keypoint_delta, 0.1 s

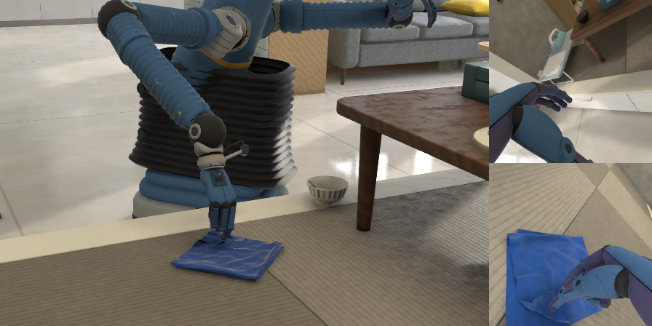R -39 701 1577, -6 99 16, 35 17 -92, 12, tips 16 21 145, 15 60 141, 6 36 80, -9 31 70. L 551 322 2448, 0 100 0, -94 0 33, 116, tips 15 27 139, 23 -111 142, 6 -111 142, -10 -112 137. Camera 749, 1 32 95, 100 -2 0

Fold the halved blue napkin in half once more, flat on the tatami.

R499502514506506474506500484t499502500i500498500m501499499r500500500 L500500500
